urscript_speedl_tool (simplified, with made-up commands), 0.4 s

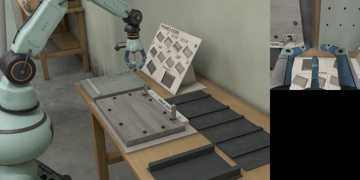R -29 577 1550, 1 100 -1, 10 1 99, 36, tips 0 -26 146, 23 13 146, -23 13 146. Base. Camera 699, -2 41 91, 100 5 0

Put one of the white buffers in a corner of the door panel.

speedl(in_tool([0.073, 0.127, 0.012, 0.00, 0.01, 0.55]), a=5)
rq_move(190)
set_thumb([0.000, 0.000, 0.000])
set_index([0.000, 0.000, 0.000])
set_middle([0.000, 0.000, 0.000])
set_base([0.000, 0.000, 0.000])
